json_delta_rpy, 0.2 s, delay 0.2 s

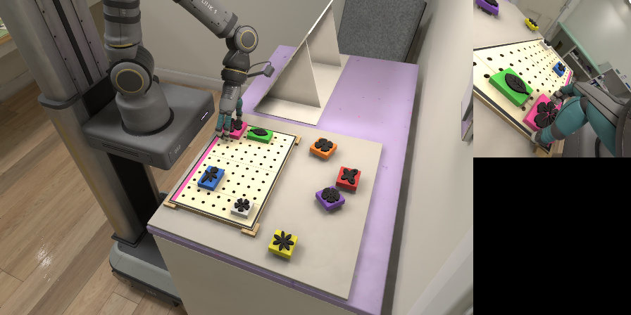R 317 24 41, 0 0 -100, -4 -100 0, 66, tips 13 -1 104, 18 78 106, 3 78 105. Camera 645 -577 608, -34 62 -70, 91 41 -7

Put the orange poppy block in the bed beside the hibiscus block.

{"arm": {"position": {"x": 17.9, "y": 2.6, "z": 57.0}, "rotation": {"roll": 0.5, "pitch": -0.9, "yaw": 4.0}, "grip": 0.76, "thumb": {"thumb_x": 0.1, "thumb_y": -1.0, "thumb_z": 0.0}, "index": {"index_x": 0.0, "index_y": 3.3, "index_z": -1.0}, "middle": {"middle_x": 0.0, "middle_y": 2.0, "middle_z": 0.0}}}
